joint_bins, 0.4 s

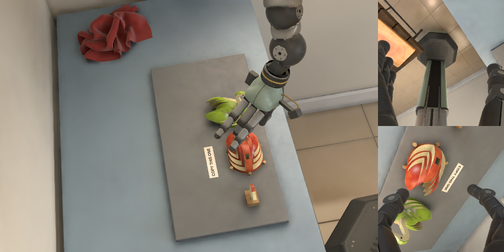R joints 20 115 -90 138 5 -30 96, 248 -487 128, 40 -13 -91, 90 -14 42, 81, tips 0 -55 145, 23 102 129, 0 44 146, -23 100 131. L joints 126 7 -107 95 -74 35 -93, 485 -19 403, 0 0 -100, 0 -100 0, 126, tips 0 76 145, 23 -74 147, 0 -74 147, -23 -74 147. Torso joints 852. Base. Camera 883 -119 1270, -41 -36 -84, -57 82 -8

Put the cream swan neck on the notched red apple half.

124 131 154 115 93 170 101 106 128 136 128 128 128 128 128 117 129 128 128 128 128 128 128 128 128 128 128 255 128 128 128 128 128 128 128 128 128 128 128 128 128 128 128 128
